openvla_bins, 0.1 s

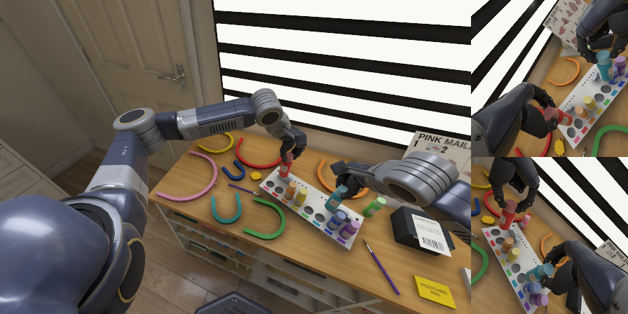R 310 96 517, 0 69 72, 28 -69 67, 19, tips 14 29 124, 25 64 125, 6 63 125, -10 43 56, -22 42 51. L 179 -1 598, 0 69 72, -88 35 -33, 20, tips 15 -29 124, 23 -63 125, 5 -64 125, -10 -43 56, -22 -42 51. Base. Camera 656, 0 -70 -72

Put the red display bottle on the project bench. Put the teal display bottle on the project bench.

126 135 113 128 124 124 12 128 128 128 128 128 128 128 128 128 128 128 128 128 128 128 131 113 118 128 125 125 12 128 128 128 128 128 128 128 128 128 128 128 128 128 128 128 128 128 128
